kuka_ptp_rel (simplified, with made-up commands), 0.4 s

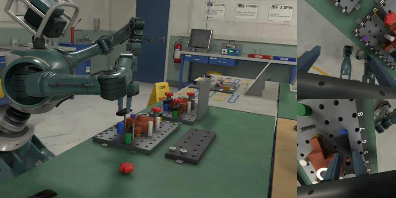R joints 95 23 -82 108 -83 97 24, 384 -36 113, 1 0 -100, -88 47 0, 26. L joints 112 46 -78 97 -70 115 -124, 425 225 263, 0 0 -100, 0 -100 0, 110. Torso joints 274. Base. Camera 376 -1268 467, 8 97 -24, 100 -7 7

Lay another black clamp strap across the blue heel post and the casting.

R: PTP_REL {A1 -0.78, A2 0.07, A3 -0.63, A4 0.24, A5 -0.96, A6 -0.67, A7 0.00}
R: GRIP(0.2)
